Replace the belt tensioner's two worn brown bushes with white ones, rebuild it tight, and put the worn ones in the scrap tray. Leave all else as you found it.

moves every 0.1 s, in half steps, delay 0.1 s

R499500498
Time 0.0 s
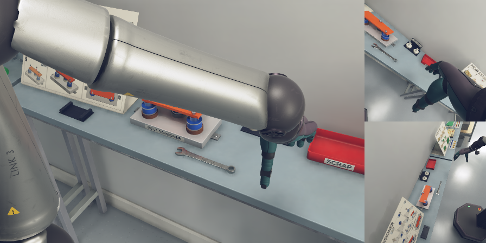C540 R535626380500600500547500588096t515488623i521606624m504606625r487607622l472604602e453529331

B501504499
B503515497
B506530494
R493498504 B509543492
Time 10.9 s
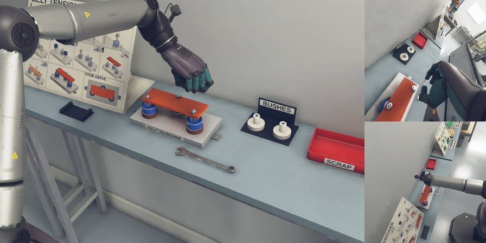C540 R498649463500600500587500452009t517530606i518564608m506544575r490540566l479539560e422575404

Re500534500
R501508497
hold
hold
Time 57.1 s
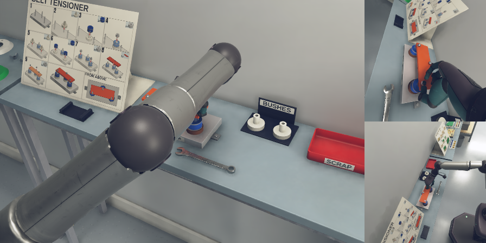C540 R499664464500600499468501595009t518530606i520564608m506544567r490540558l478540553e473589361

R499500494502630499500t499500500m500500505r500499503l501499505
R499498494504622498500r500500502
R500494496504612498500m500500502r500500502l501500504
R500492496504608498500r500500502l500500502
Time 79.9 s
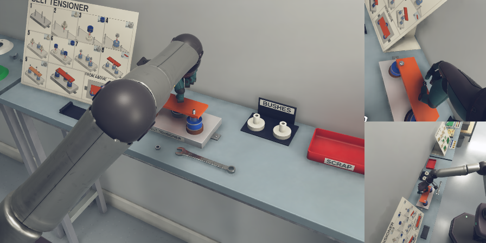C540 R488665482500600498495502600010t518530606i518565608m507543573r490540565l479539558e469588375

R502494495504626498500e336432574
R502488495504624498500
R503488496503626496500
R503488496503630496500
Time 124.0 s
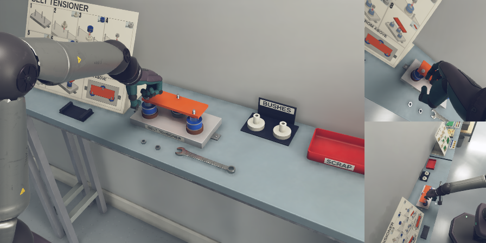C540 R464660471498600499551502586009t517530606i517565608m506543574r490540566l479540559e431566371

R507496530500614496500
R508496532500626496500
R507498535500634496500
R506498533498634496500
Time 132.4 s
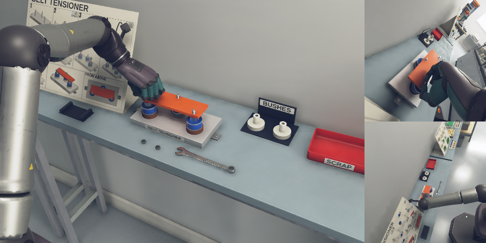C540 R466666482500600499595500468002t517534607i518559609m506543574r490540566l479539560e423582407

R501500497501394502500t501508495i502491494m500500497r500500497
R501498497503378501500t501509496m500500497l501500497
R503498496502372499500t501510495i502489495m500500497r500500497e536460410
R503498496502374499500m500500497r500500497l501501498
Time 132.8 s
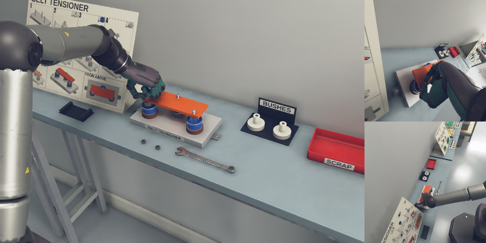C540 R466666482499600499598501519002t518534606i518558607m507544571r490540563l479539557e425575396

R501500497502380499500m500500497l500500498
R501500497502384499500m500500497r500500497l500500498
R501502497502386499500
R502502499502384499500t501510495m500500497r500501497l500501498e655544433
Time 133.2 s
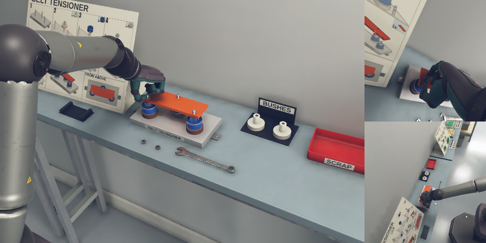C540 R466666483499600499564501577002t518534606i518558608m507544567r490540560l479540555e434571384

R502502499503382501500
R502500499504378503500
R504498500504374503500m500501498r500501498l500501498
R504498500502370504500
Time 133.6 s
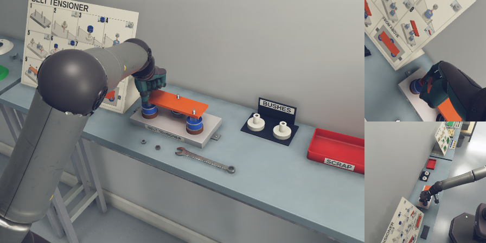C540 R466666483501600498505502600002t517534606i518558608m507544565r490541558l478541553e459580375

R503498501502368504500
R503498501502372504500r500502499
R502500499502380504500
R502500499500394504500
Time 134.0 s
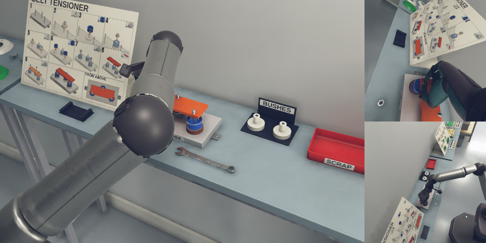C540 R466665483501600499438502579002t519534607i518557608m507545563r490542556l478541551e480602377

R502500499500416504500
R502500499499442503500
R504502498499466503500
hold
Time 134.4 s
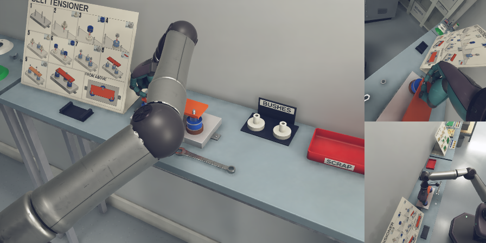C540 R466665483500600501407500536002t519534606i518557608m507545563r490543556l478541551e482615390

hold
hold
hold
R504500498498506501500t499509495i502491495
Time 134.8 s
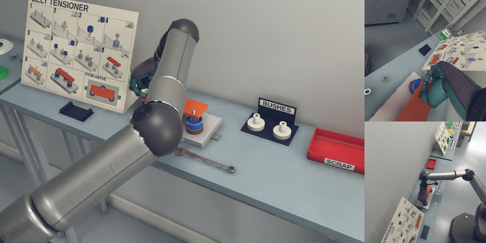C540 R466665483500600501405499532002t519534606i518557608m507545563r490543556l478541551e481616391

R504498498498516501500t500504498i501496498e505498488
R504496498500538500500t500499500i500501500
R504494498499564498500t500497500i499503500
R504494495500594500500t500495500i499505500
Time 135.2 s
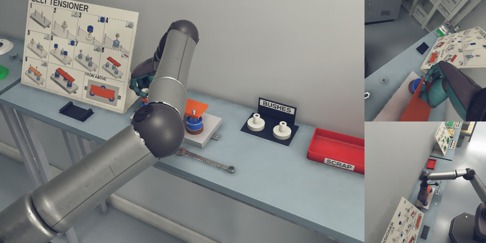C540 R466665484500600500409500542003t519533606i519558608m507545563r490543556l478541551e482615389

R502496495498616501500e479408409
R501498493501630502500t499498500i499504500m500499504r500498504l500499503
R499500494501636502500t499500500m500498507
R499502494501636502500m500498507r500498507l501498506
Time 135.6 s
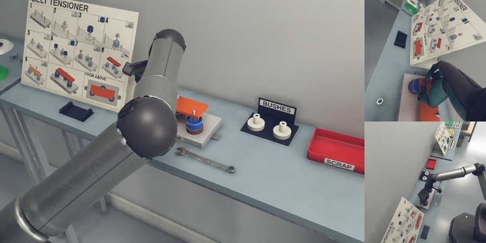C540 R467665483501600499451501587010t519529606i518563608m507544565r490542558l478541552e480601376

R502502495503634501500t499501500m500500506
R502498495502630499500m500501504r500499504l500500503
R502494495504624498500m500501503l500500502
R503490494504622498500r500500502l500500502e331440561
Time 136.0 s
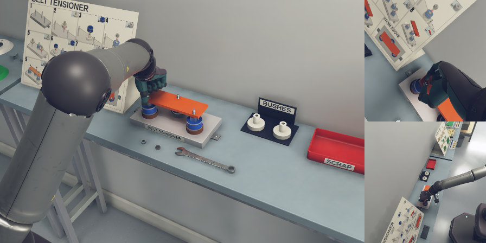C540 R466666483499600498520502598009t518530606i518564607m507543573r490540564l478540557e456579376

R504488495504622498500e362468560
R504488495504624498500i500501500e395492563
R504490498503630496500e421510572
R502492499502634495500
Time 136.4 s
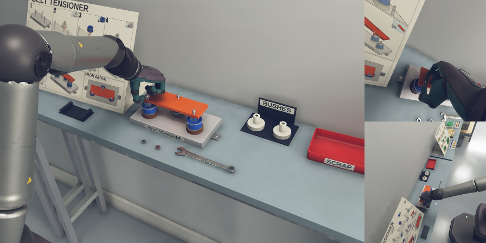C540 R466665482498600499576502565009t518530606i518564608m507543574r490540565l478539559e432571385

R502494499500638496500r500500501
R499496498500636496500
R496500497498622496500
R495502496498600496500
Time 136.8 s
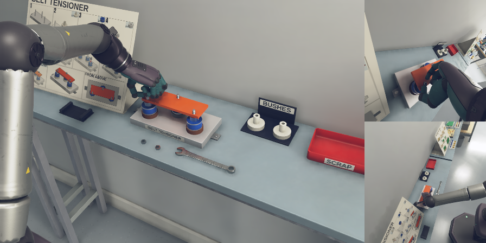C540 R467665482499600501600501497009t518530606i518565608m507543574r490540566l478539559e425576398

R495502496499564498500i500499500
R498500496499534498500
R498500496
hold
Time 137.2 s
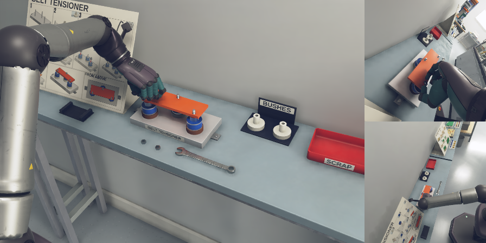C540 R466665482500600500592500462009t518530606i518564608m507543574r490540566l478539559e423583408

hold
R501500497500498500500t500502500i500498500
R501498497500496500500t500505500i501495500
R501498497500492500500
R501498497500488500500i501495500
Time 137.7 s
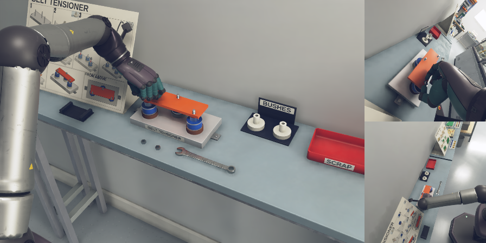C540 R466666482500600500593500463004t518533606i518561608m507543574r490540566l478539559e423583408

R501498497500470500500i500495500
R503498496500448500500t500498499i500498499
R503498496501418502500t501503498i501495497m500500498r500500498l501500499e513456436
R501500497501394502500t501508495i502492494m500500497r500500497l501500497
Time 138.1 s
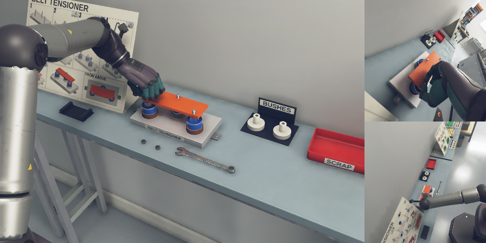C540 R466666482500600500598500480003t518533606i518558608m507543574r490540566l478539559e423579403

R501498497500378500500t501510495i502491495m500500497
R501498497500372500500t501511495i502490495m500500497r500500497l500500497
R501498497502374499500m500500497r500500497
R501500497502378499500m500500497l500500498
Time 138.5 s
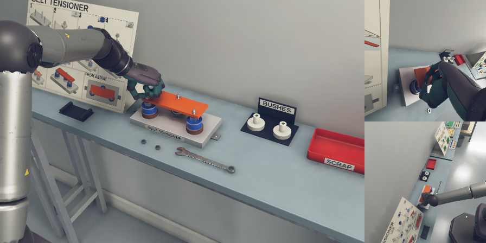C540 R467666483499600499590501544002t518534606i520558607m507544570r491540562l479539556e428572390

R501500497502382499500m500500497r500500497l501501498e589500432
R501502497502384499500
R502502499503384501500m500500497r499500497l500501498
R502502499503382501500
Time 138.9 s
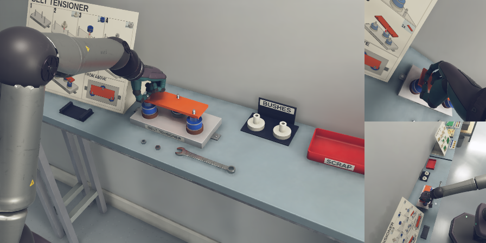C540 R466666483500600498544502590002t517534606i520558607m507544566r491540559l479540553e444573379

R502500499504378503500e694612444
R503500501504372503500i500490495m500501498r500501499l500501499
R503498501504370503500
R504498500504368503500
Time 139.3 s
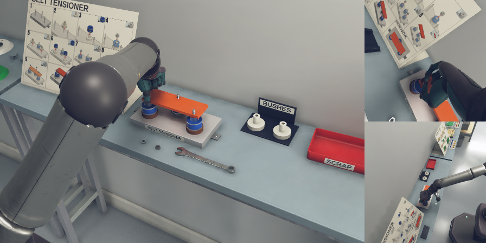C540 R466665483501600498478502598002t517534606i520558608m507544563r490540557l478541552e472591373

R504500500502372504500r500501499l500500499
R503500501502380504500
R502502499500396504500
R502502499499416503500t500511494r500502499
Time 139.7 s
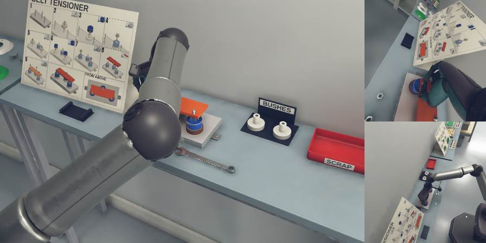C540 R466665483501600500421501562002t519534606i519557608m507545563r490541556l478541551e482610383

R501502497499440503500
hold
R504502498498484501500
hold
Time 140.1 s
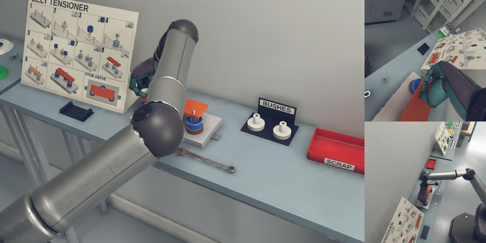C540 R466665483500600501406500533002t519534606i519557608m507545563r490543556l478541551e481615390

R504502498
hold
Rt499509495i501492496
R504500498500506500500t500504498i501496498
R504498498500512500500t500499500i500501500
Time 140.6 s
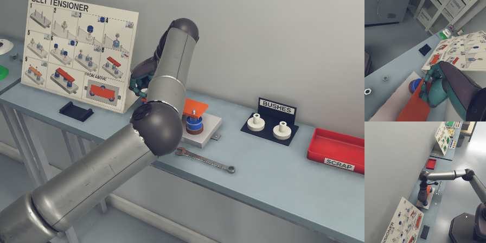C540 R466665483500600500405500532002t519534606i519558608m507545563r490543556l478541551e481615391

R504496498500534500500t500497500i500503500
R504494498498558501500t500494502i499505500e509470445
R502494495498588501500t500496500
R500496496500610500500i500503500m500499503r500499502l500499501
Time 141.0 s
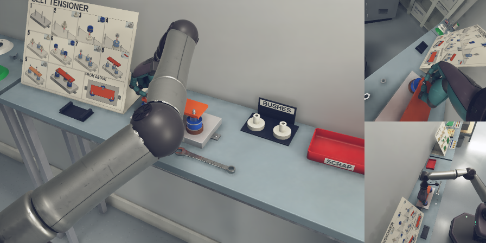C540 R467665484500600500414500551008t519530607i518562608m507545563r490543556l478541551e482611383

R500498496500626500500t499500499i500502500m500499506r500496503l501498505
R500500496503634501500m500500506r500499505l500499504
R499502494503636501500m500500506r500499503l500499503
R499502494502634499500t499500500m500500505r500501505l501499504
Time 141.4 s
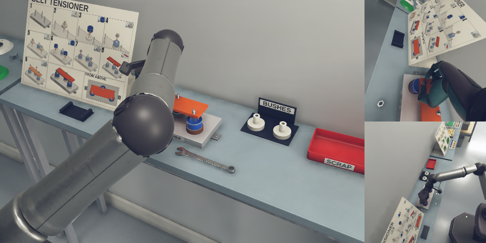C540 R467665483500600498465502594010t519529606i518564608m507544569r490541560l478540555e471590373

R499498494502630499500m500500504l501499504
R502494495504624498500
R503488496504620498500i499500500r500500502e329436557
R503488496505620497500l500500501e359464559
